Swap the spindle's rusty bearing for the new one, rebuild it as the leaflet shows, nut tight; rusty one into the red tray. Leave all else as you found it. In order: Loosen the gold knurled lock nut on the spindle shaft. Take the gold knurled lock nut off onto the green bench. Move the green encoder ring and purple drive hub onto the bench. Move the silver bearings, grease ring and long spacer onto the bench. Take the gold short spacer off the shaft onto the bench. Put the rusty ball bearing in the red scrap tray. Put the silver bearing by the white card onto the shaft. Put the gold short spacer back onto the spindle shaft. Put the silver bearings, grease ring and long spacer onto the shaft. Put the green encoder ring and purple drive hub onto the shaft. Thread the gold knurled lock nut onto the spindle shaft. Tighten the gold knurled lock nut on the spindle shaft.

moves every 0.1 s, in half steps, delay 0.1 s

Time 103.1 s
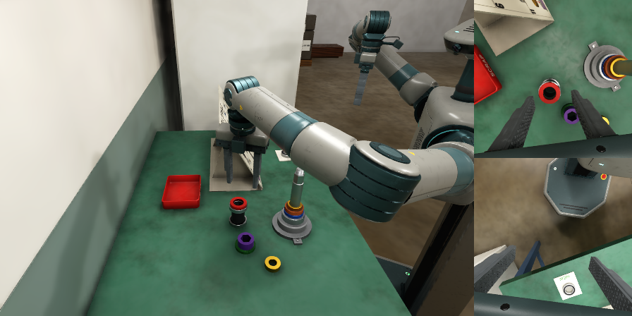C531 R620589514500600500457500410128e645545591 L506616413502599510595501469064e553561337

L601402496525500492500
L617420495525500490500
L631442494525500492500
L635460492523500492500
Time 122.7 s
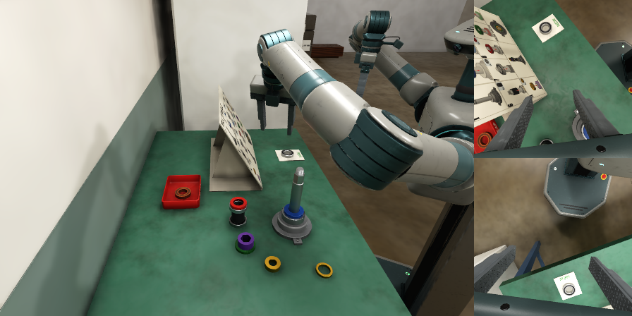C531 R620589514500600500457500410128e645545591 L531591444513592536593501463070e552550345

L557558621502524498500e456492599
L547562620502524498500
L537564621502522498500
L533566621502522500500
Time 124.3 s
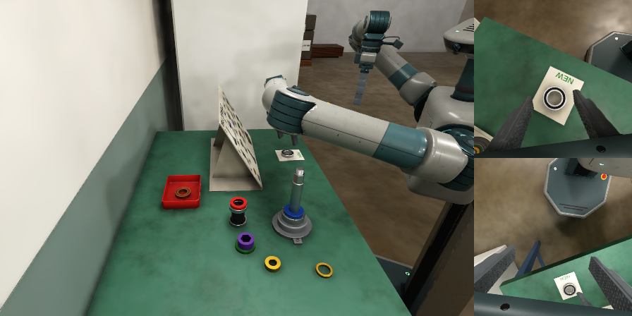C531 R620589514500600500457500410128e645545591 L556638516530592524562500422070e535565414

hold
hold
hold
hold
hold
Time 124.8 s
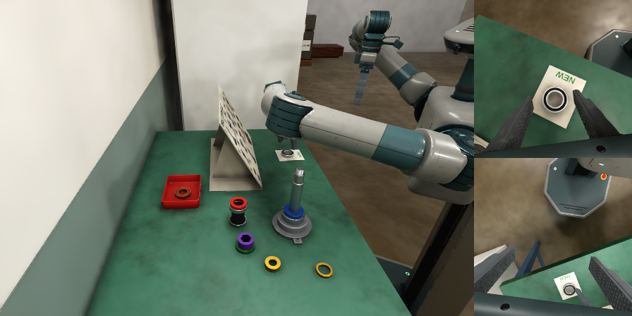C531 R620589514500600500457500410128e645545591 L557641516530592524561500421070e535567415

L498500496
hold
hold
L500498496
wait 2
L506516498500500500507e501502508
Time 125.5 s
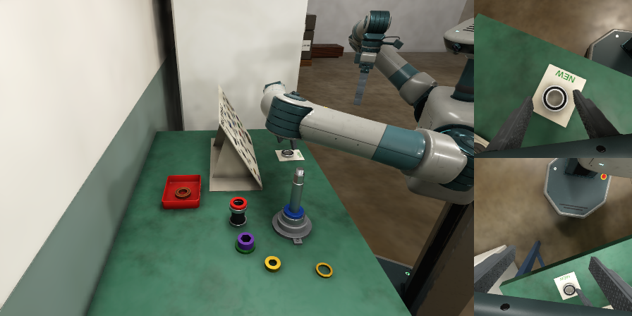C531 R620589514500600500457500410128e645545591 L556642516530592524561500421070e535567414

L510534499e499514510
L510546499
L506544500
L504540500
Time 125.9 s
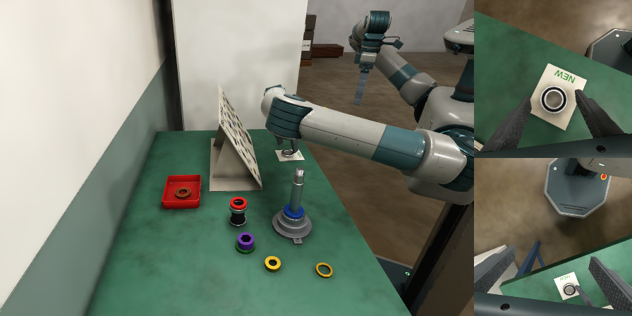C531 R620589514500600500457500410128e645545591 L557646516531592524561500421077e535568415

L502534500
L502522498
hold
hold
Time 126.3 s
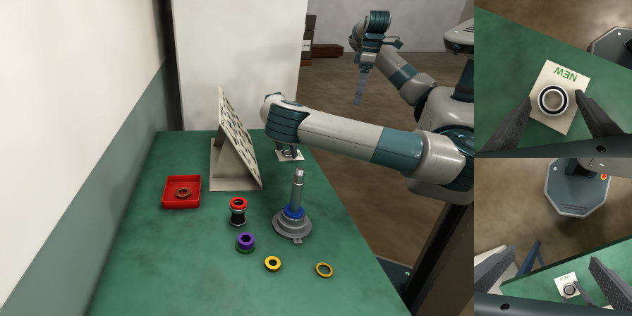C531 R620589514500600500457500410128e645545591 L557652516531592524561500421077e534572416

hold
hold
L502498498500500500460
L502498498500500500460
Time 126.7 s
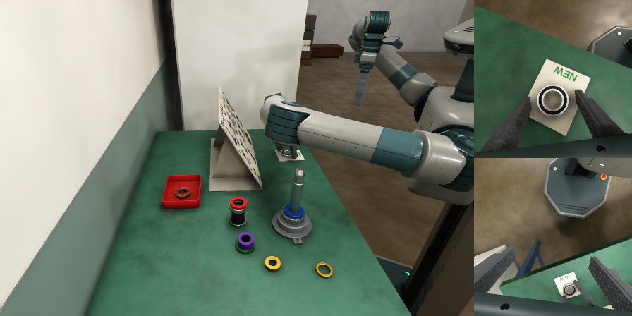C531 R620589514500600500457500410128e645545591 L557652516531592524561500421076e534572416

L502498498500500500460
L502498498500500500490
L502484498500500500490
L502458500500500500490
L502434500
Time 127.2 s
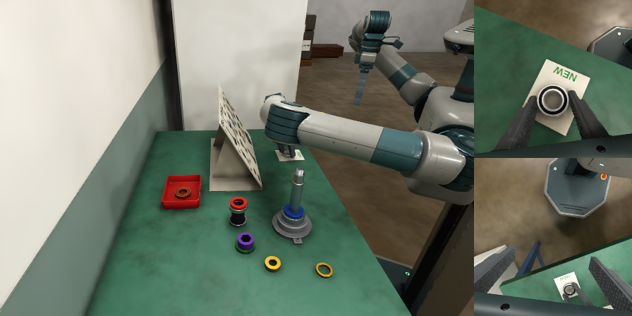C531 R620589514500600500457500410128e645545591 L557652516531592524561500421054e534572416

L502420500
L502432500
L504454500
Le504486504
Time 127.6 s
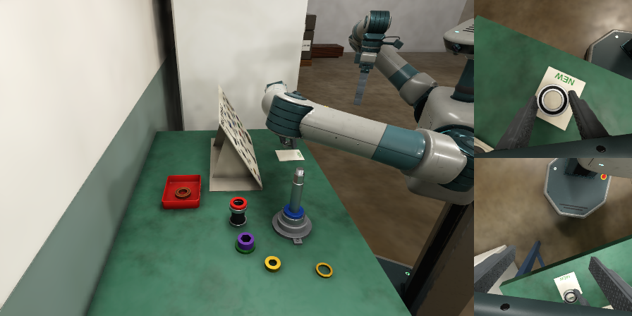C531 R620589514500600500457500410128e645545591 L558640516530592524561500421054e535567415

L502492498
hold
hold
L500470498500496500500
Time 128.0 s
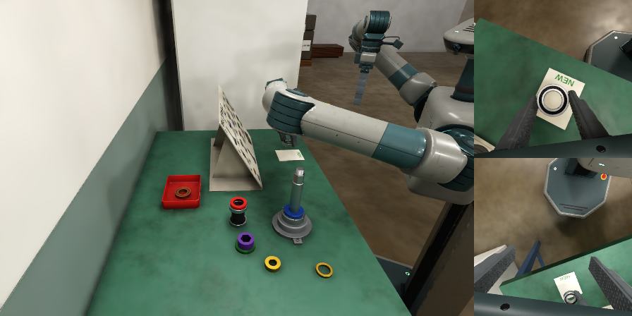C531 R620589514500600500457500410128e645545591 L558639516531592524561500421054e535565415

L500438496500494500500
L499400490500490500500
L498378480500486500500
L498368468500484500500e519426459
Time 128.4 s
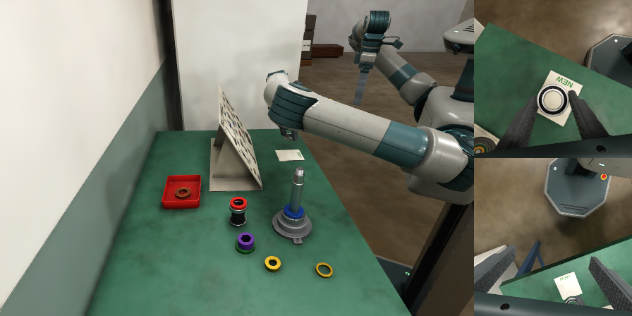C531 R620589514500600500457500410128e645545591 L557629516530592525564500423054e536561414

L496368454500484500500
L495378437500484500500
L492388419500484500500
L487406401500480500500
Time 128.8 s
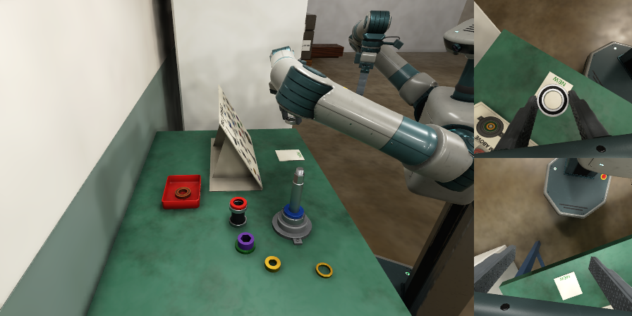C531 R620589514500600500457500410128e645545591 L557611510527592527570500429054e539549405

L487424387500478500500
L485444375500476500500e520478373
L486460369500478500500e524488367
L488474365498480498500
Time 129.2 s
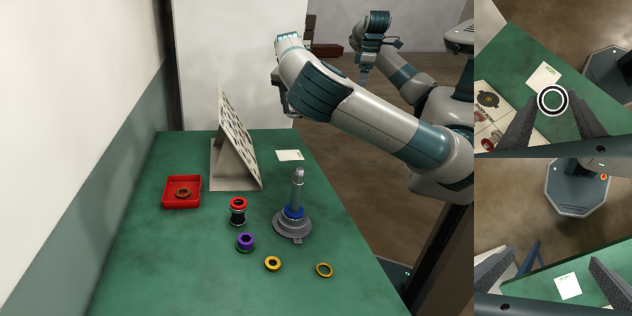C531 R620589514500600500457500410128e645545591 L554597490523592531579501439054e542543387

L488484363498482498500
L488494361498484498500
L487498361498486500500
L486502363498486500500e540534375
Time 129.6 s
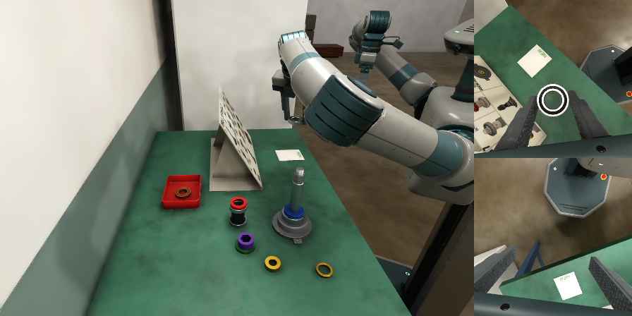C531 R620589514500600500457500410128e645545591 L551594468520592534585501448054e546544364

L484502364498486500500
L484500364498484500500
L484500362498484500500
L489500359498484500500
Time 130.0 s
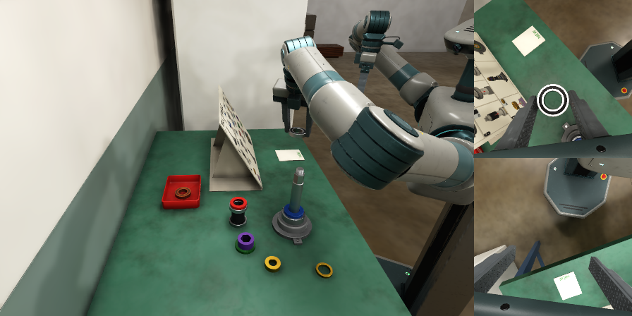C531 R620589514500600500457500410128e645545591 L548595446517592535590501455054e553550343

L491502357500486500500
L491502355500486500500e568562399
L488504361498486500500
L489514387498486500500
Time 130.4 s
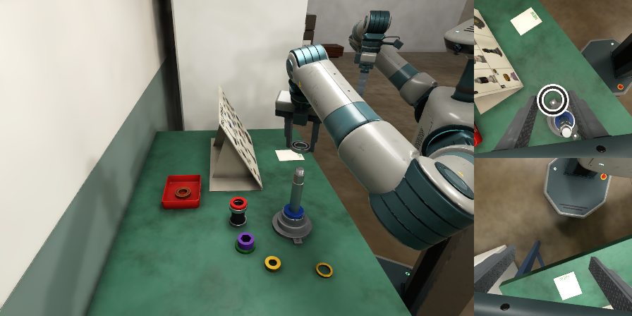C531 R620589514500600500457500410128e645545591 L546595422514592537593501463054e563561324

L492524419498488500500
L495522456
L499514482
hold
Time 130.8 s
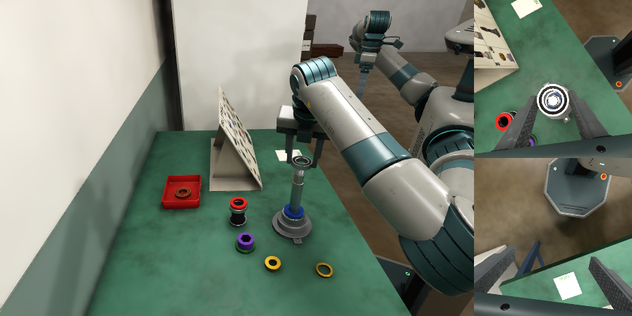C531 R620589514500600500457500410128e645545591 L544599409512592538595500469054e571569314

hold
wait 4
L504496502
L506496504
hold
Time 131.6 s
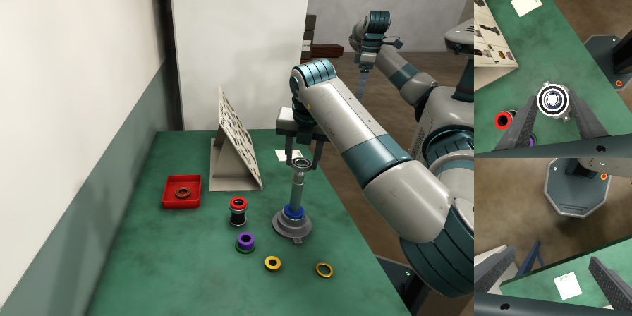C531 R620589514500600500457500410128e645545591 L544599409512592537595500469054e572570314

L504496502
hold
hold
L502502502
L500508504
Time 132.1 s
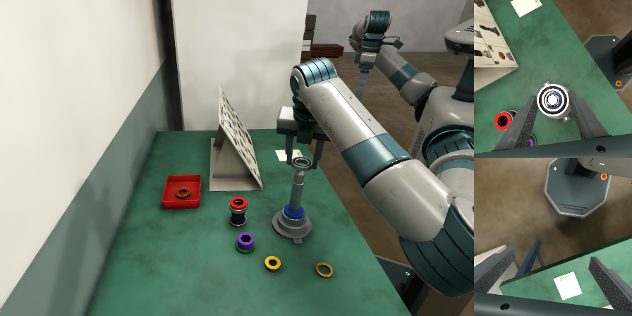C531 R620589514500600500457500410128e645545591 L544599409512592537595500469054e572570314

L500524504
L500538504
L502556502
L502568500
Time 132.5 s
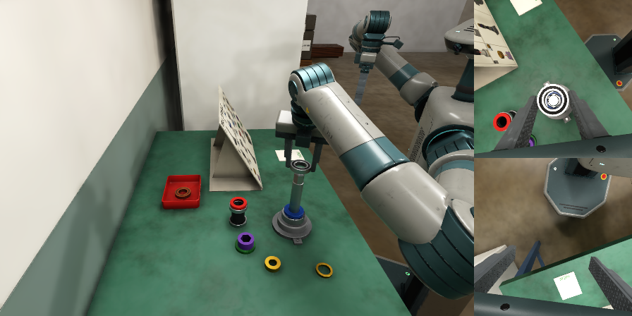C531 R620589514500600500457500410128e645545591 L544601409512592537595500469054e572571314

L502584500
L500598498
L502606498
L500608498500498502500
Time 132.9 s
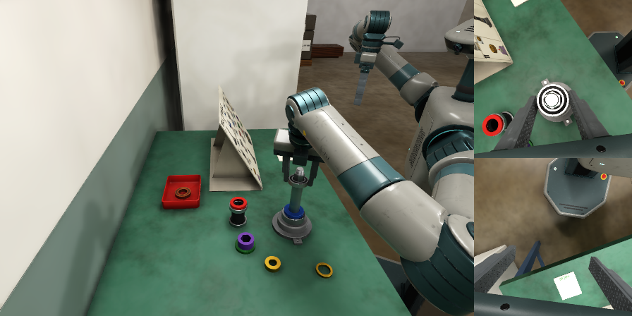C531 R620589514500600500457500410128e645545591 L544615409512592537595500469055e573576312

L502594500
L502578500
L502556500
L502540500
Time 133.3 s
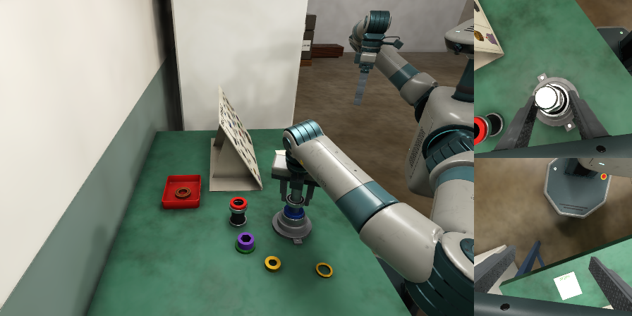C531 R620589514500600500457500410128e645545591 L544632409512592537595500470055e575582309

L502522500
hold
hold
L502500500
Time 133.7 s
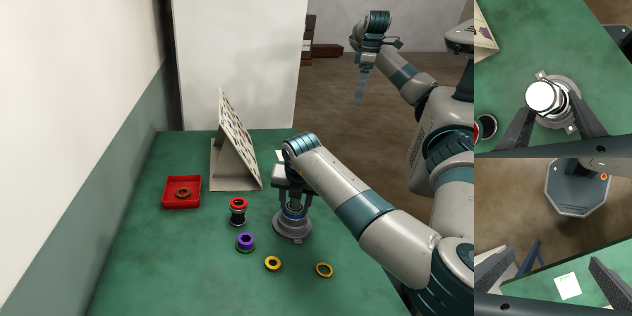C531 R620589514500600500457500410128e645545591 L544637409511592537595501470054e575583309

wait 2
L502500500498500500515
L502500500498500500510
L502498500
hold
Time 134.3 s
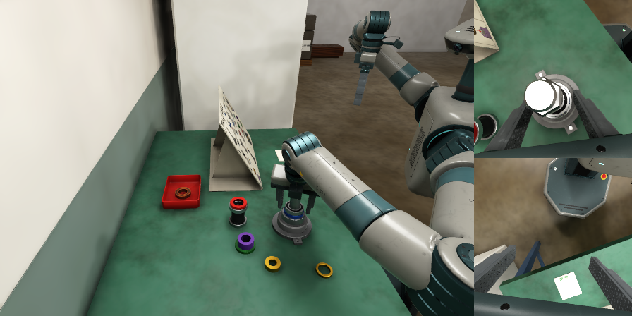C531 R620589514500600500457500410128e645545591 L544638409511592537595501470064e575583309

L504480502
L504454502e496480506
L504422502
L504396502
